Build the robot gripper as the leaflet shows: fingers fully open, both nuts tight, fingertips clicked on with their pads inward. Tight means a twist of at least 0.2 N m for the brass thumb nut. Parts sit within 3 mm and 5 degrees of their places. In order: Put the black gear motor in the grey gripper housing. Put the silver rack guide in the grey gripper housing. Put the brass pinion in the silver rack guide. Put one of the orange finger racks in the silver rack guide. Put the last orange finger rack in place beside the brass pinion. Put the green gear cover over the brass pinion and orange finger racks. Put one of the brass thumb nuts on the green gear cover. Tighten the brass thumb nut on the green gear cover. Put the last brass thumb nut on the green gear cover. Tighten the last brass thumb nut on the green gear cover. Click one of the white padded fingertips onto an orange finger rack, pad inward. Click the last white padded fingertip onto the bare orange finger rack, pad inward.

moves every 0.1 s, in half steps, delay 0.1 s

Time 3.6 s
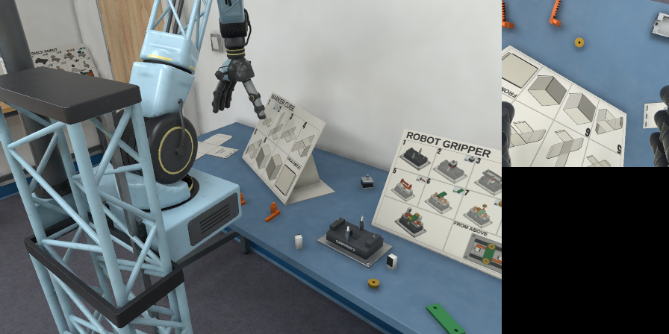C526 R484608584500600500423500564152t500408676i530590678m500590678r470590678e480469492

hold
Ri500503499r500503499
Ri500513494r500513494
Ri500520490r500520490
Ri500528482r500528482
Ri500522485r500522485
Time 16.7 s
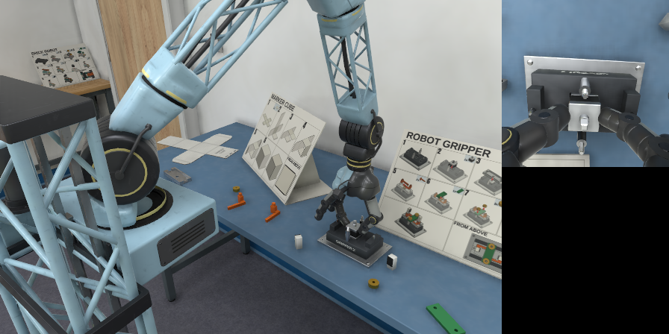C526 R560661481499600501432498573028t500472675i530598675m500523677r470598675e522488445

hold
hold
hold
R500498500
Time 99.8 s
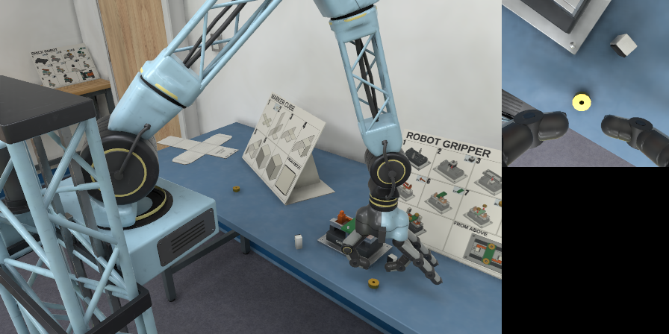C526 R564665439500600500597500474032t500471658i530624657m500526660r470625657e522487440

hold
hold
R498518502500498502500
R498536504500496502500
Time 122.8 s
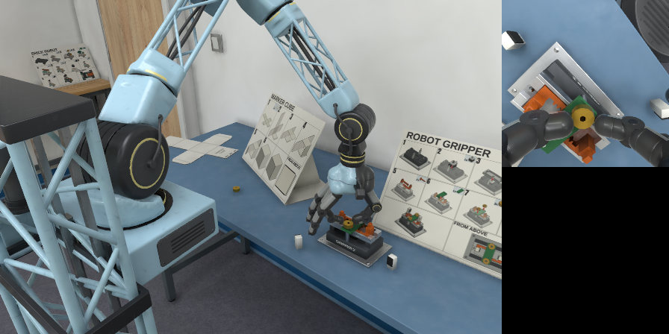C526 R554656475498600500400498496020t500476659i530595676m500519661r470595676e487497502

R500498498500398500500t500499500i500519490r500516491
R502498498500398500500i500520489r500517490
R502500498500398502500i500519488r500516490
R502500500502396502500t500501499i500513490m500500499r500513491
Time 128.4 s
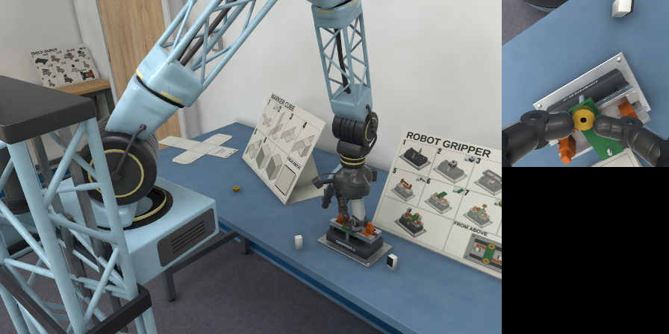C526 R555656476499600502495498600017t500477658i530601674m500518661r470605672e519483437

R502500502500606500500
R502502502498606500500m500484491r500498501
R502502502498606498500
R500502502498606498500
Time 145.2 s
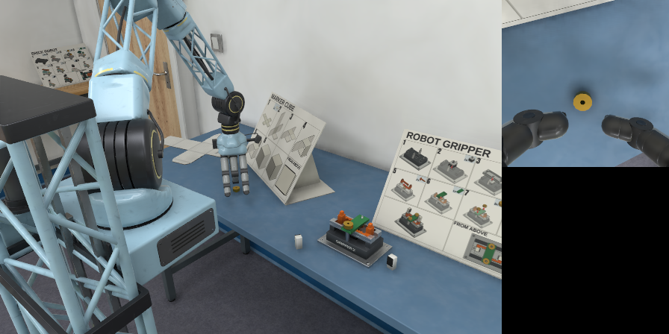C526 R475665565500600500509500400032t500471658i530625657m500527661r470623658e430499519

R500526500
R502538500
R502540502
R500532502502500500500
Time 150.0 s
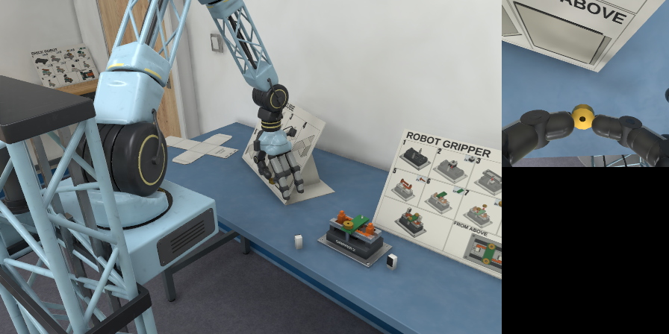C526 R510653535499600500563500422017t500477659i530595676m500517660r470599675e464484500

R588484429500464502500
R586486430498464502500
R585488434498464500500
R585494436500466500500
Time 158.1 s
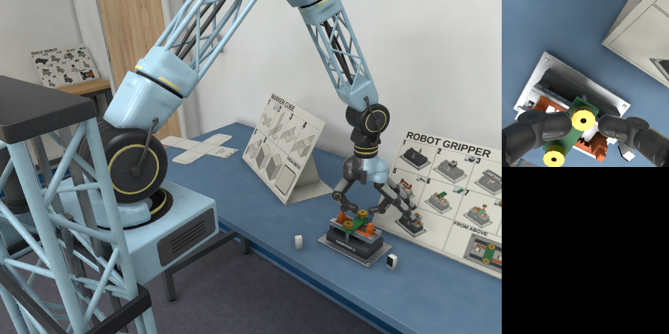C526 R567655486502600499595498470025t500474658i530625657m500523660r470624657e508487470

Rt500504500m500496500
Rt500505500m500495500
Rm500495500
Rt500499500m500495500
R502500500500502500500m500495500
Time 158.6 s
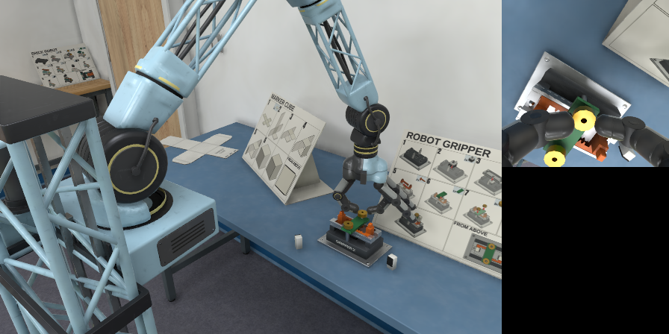C526 R567655486502600499595498469018t500477658i530625657m500519660r470624657e508487470

R502502500500504500500t500501498i500499501m500496498r500499501
R500502500500516500500t500506497i500496504m500492495r500495505
R498502500500530500500t500510495i500493506m500487492r500493506
R500502500500552500500t500511495i500492507m500486492r500493506
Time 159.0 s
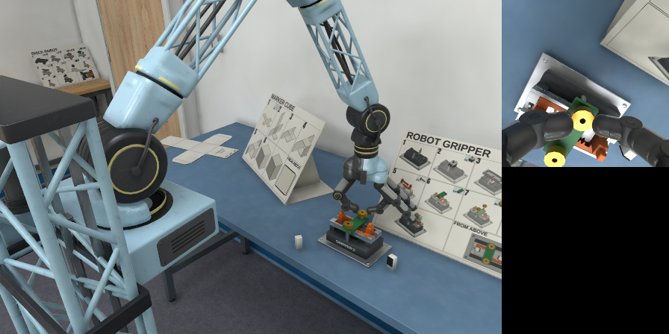C526 R567655486502600499594498465018t500476658i530624658m500517660r470624658e508487471

R500500500500570500500t500511495i500492506m500485492r500492506
R498500500500586500500i500492506r500492506
R498500500500596500500i500492506r500492506
R498500500498600500500i500492505m500484491r500492505
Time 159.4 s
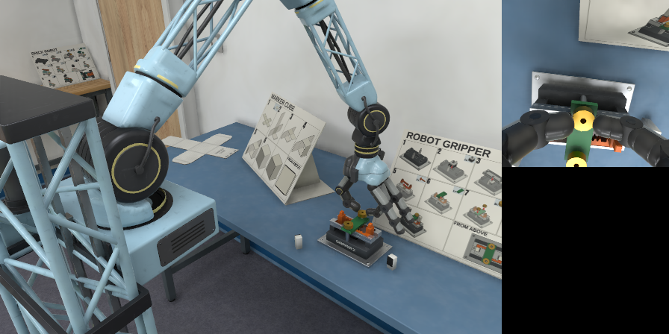C526 R567655486502600499567498426017t500477658i530614666m500518661r470614665e505489478

R498502502498600500500i500493505r500492505
R498502502498600500500i500497502r500493504
R496502502500602500500i500496502r500493504
R496502500500602500500i500501499r500494503
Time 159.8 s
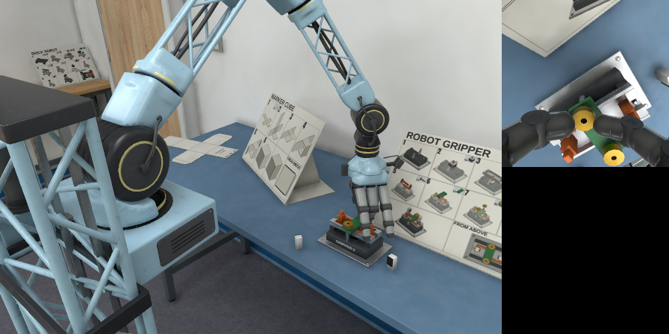C526 R567655486500600498501498400017t500477658i530607671m500518661r470605671e499492488

R496504500500600500500
R496502502498600500500i500506496r500496502
R496502502498600500500r500496502
R496502502500600500500
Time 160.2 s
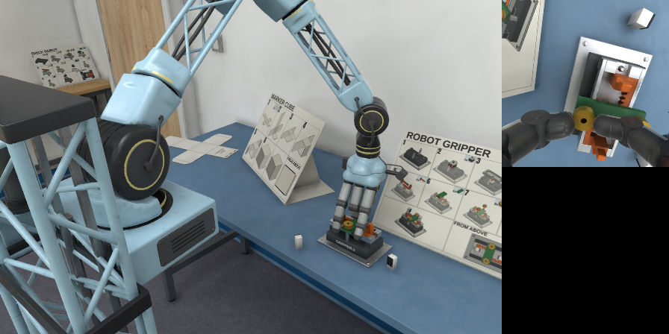C526 R566655486498600498434498425017t500477658i530603674m500518661r470599674e494497498

R498502502500600500500
R498502502500592502500
R498502504500580500500
R500502504500560500500
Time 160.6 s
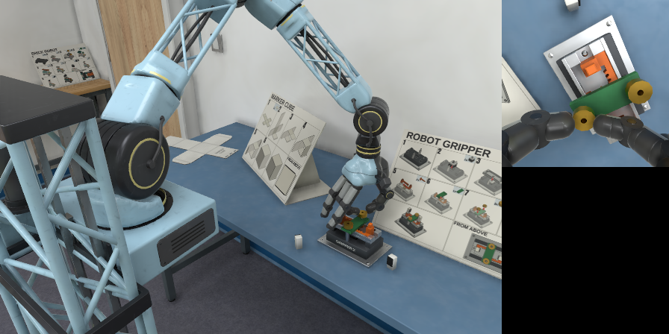C526 R566655486498600500401498487017t500477658i530603674m500518661r470596676e490503506

R500502504498540500500
R500502502498520502500
R500502502500508500500
hold
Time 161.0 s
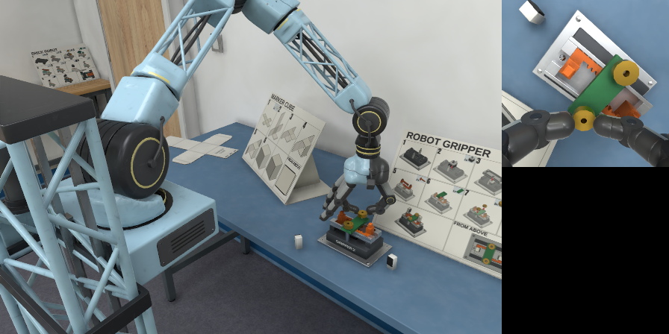C526 R566655486498600500402498520017t500477658i530603674m500518661r470596676e488506509

R500502502500498500500
Rt500508496i500504497m500487493r500499500
Rt500503499i500502499m500495498
R500502502500494500500t500499500i500501500m500501500r500501500
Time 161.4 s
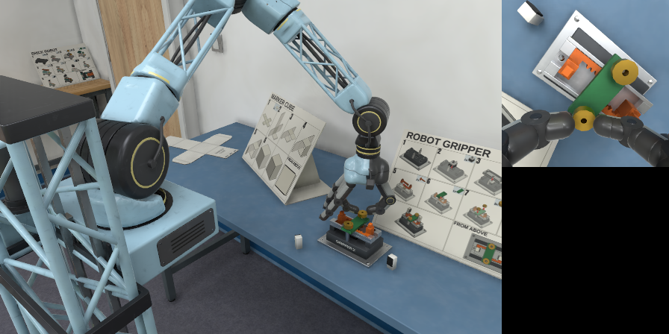C526 R566655486498600500402498521017t500477658i530602674m500518661r470596676e488506509

R500498502500482500500r500501500
R500496500500468500500t500498500
R500496498500448500500i500502499m500502500r500501499
R500498496500430500500t500496500i500512492m500505500r500514492
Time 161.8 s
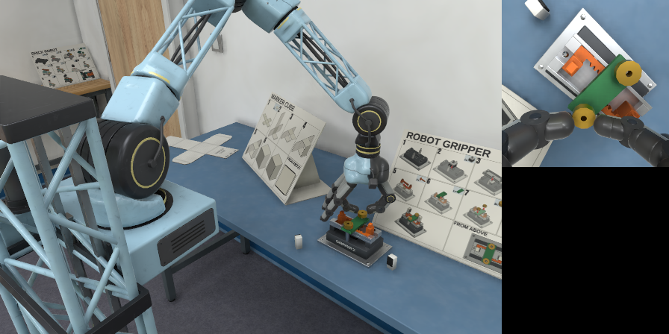C526 R566655487498600500400498509019t500477658i530603674m500519661r470597676e488505508

R500498498500414502500t500498500i500512492r500520487
R500498498500404500500i500516488r500522486
R502500498500398500500i500510492m500501499r500516489
R502500498500398500500i500509492r500510492
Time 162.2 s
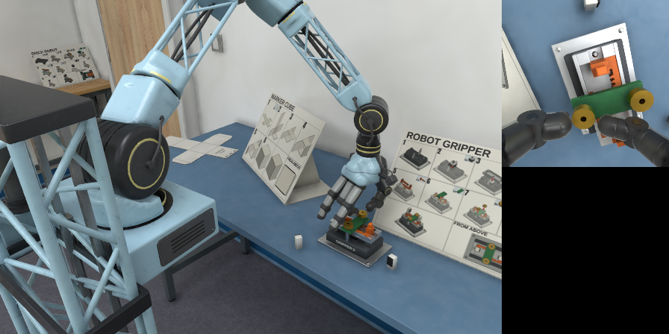C526 R566655486498600499412497452026t500474658i530615666m500523661r470614665e492500502

R502500500500398500500i500506495
R500500500500400500500t500501500r500504497
R500500500500400500500
R500498500500400500500
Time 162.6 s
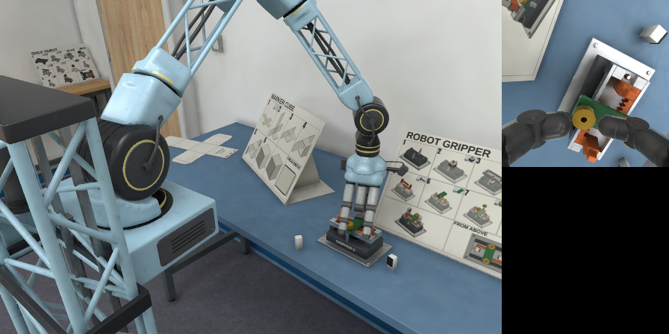C526 R567655486499600497467497406026t500474658i530624658m500523660r470621661e496494493

R500498500500398500500
R500498500502398500500
R502500500502400502500
R502498500500402500500
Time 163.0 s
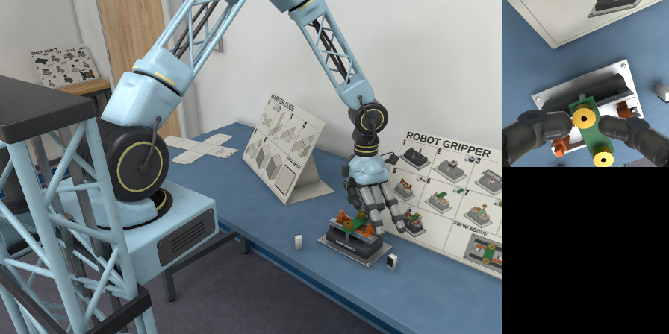C526 R567655486501600497540497408025t500475658i530625657m500523660r470625657e501490483

R502500500500410500500
R500502500500420500500
R502504500502440500500
R500504500502458500500
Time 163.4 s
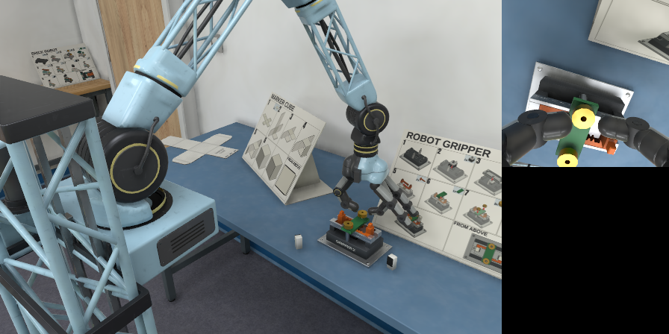C526 R567655486502600498588497452025t500475658i530625657m500523660r470625656e506487474

R498504500500480500500
R500502500500494500500
R500500500
hold
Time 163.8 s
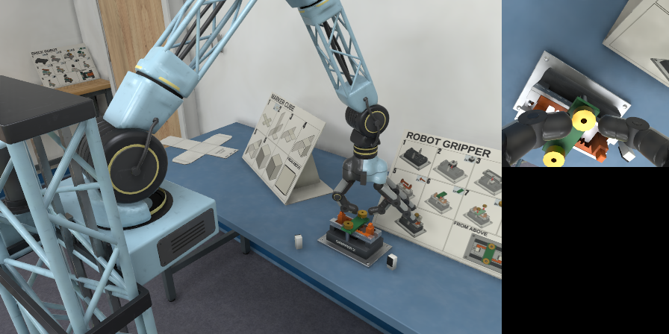C526 R567656486503600499595497470025t500475658i530625657m500523660r470625656e508487471

hold
hold
Rt500503500m500497500
Rt500505500m500495500
hold
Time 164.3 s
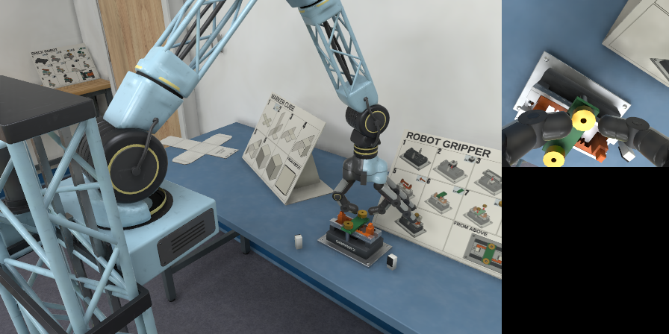C526 R567656486503600499595497470024t500475658i530625657m500523660r470625656e508487471

Rt500499499m500495500
R502502500500502500500t500499499m500495500
R500502500500504500500t500502498m500497498r500499501
R498500500500516500500t500506497i500496503m500493496r500494505
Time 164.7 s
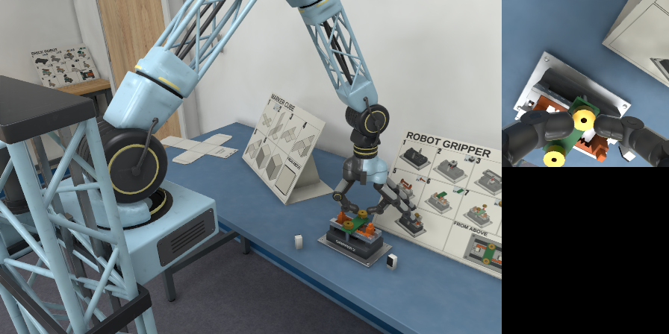C526 R567656486503600499595497469018t500476658i530625657m500518660r470625656e508487471

R498500500500530500500t500510496i500493506m500488493r500493506
R498500500500552500500t500510495i500493506m500486492r500493506
R498500500500570500500t500511495i500492506m500485492r500492506
R498500500500586500500i500492506r500492506
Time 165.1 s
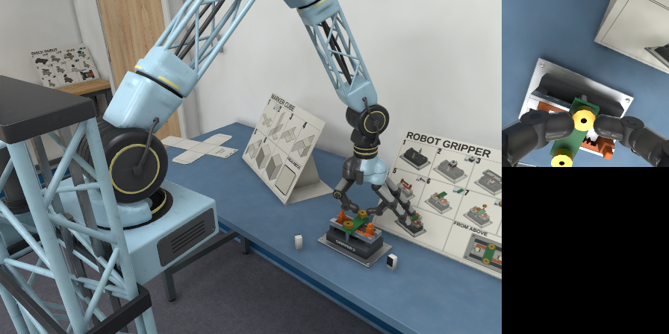C526 R567656486502600499586498450018t500477658i530619662m500518660r470619662e507488474

R500498498500594500500i500492506m500484492r500492506
R500498500498600500500i500492505r500492505
R500500500498602500500i500492505m500484491r500492505
R498500500500600500500i500493504r500492505
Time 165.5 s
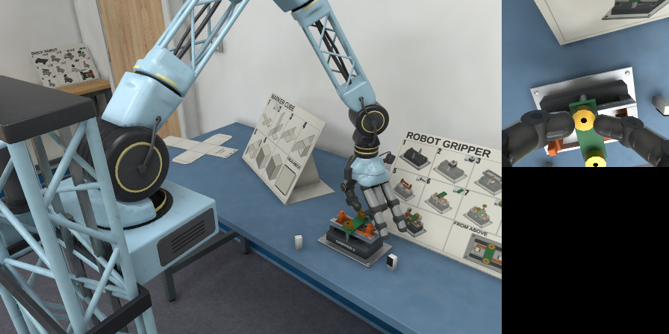C526 R567656486501600498537498407018t500477658i530610668m500518661r470610668e502490483

R498500500500600500500i500492504r500492505
R498500502500600500500r500492504
R498500502498602500500i500494503r500495502
R498500502498602500500i500494503r500497501
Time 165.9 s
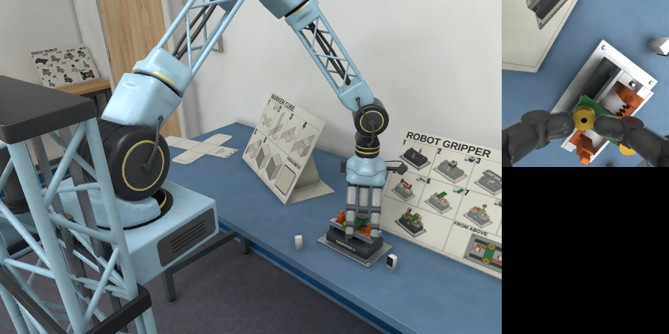C526 R566656486499600498465498406018t500477658i530601674m500518661r470600674e496495493

R498500502498600500500r500497501
R498500502500600500500
R498500502500600500500
R500500502500592500500
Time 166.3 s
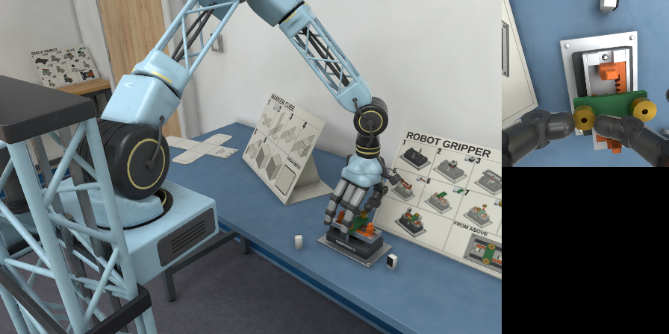C526 R566656486498600499411498454017t500477658i530595676m500518661r470596676e492501503

R500502502500578500500
R500500500500560500500
R500500500500542500500
R500500500500522500500
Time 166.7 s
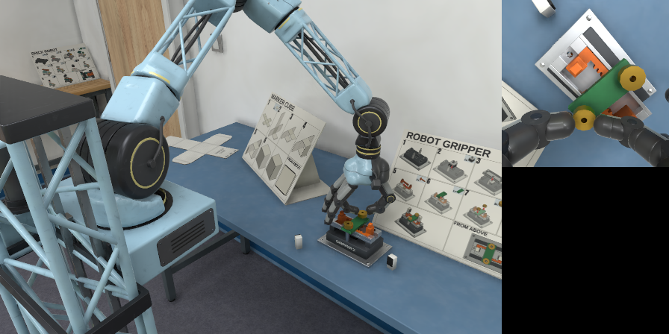C526 R566656486498600501401498510017t500477659i530595676m500518661r470595676e489505508

hold
hold
Rt500508496m500487493
R500500500500496502500t500503499m500495498
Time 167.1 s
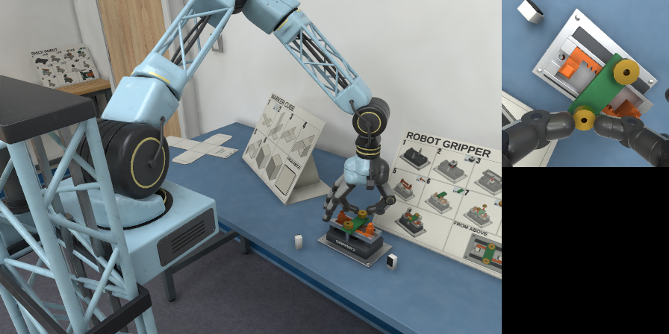C526 R566656486498600501402498520017t500477658i530595676m500518661r470595676e488506509

R500498500500484502500t500499500m500501500
R500496500500468500500
R500496500500448500500t500498500m500502500
R500498496500432500500m500502500
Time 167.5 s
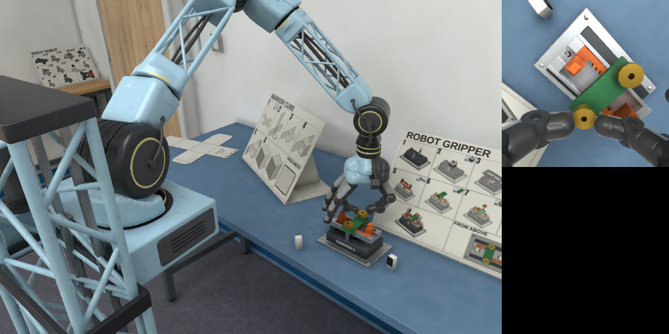C526 R566655486497600500400497504019t500477658i530595676m500519661r470595676e489505508

R502498498500414500500t500496500i500505497m500504500r500505497
R500498498500404500500t500498500i500517491r500516491
R500498500500400500500i500519489r500517491
R500500498500398498500i500519488r500521487
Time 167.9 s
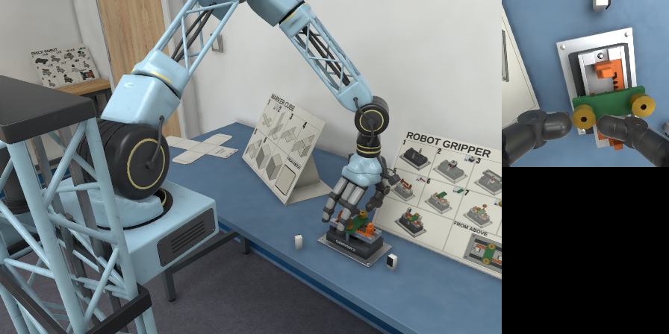C526 R566655486497600499417497444025t500474658i530605672m500522661r470604671e492500502

R500500498500398500500i500513490m500501499r500515489
R500498498500400500500i500511491r500511491
R502500500500400500500
R502500500500398500500t500501499
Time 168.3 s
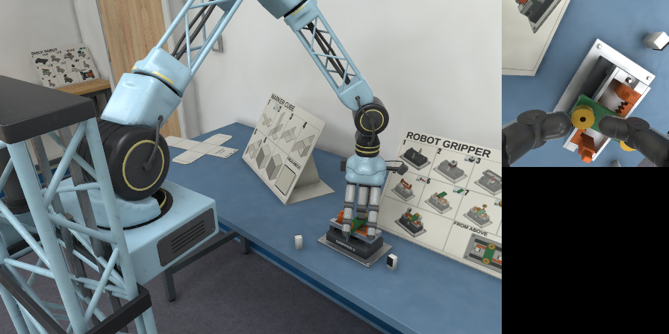C526 R567655486499600497476497403026t500474658i530621660m500523660r470622659e496495493

R500500500500398500500i500502498
R500498500502400500500r500501499
R500500500502400500500
R502500500500402500500
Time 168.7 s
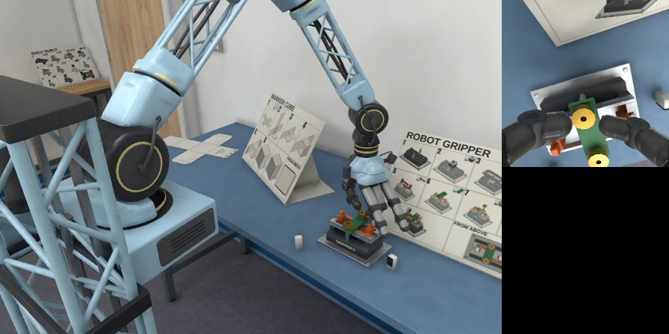C526 R567655486501600498548497412026t500474658i530624657m500524660r470624657e501490483

R502500500500410500500
R500500502500420500500
R500502500500440500500
R500504500500458502500
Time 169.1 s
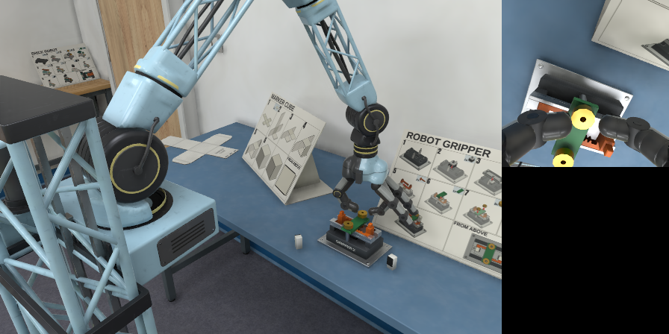C526 R567655486503600499590497457026t500475658i530624657m500524660r470624657e506487474

R500504502502478502500
R500502500502494500500
hold
hold
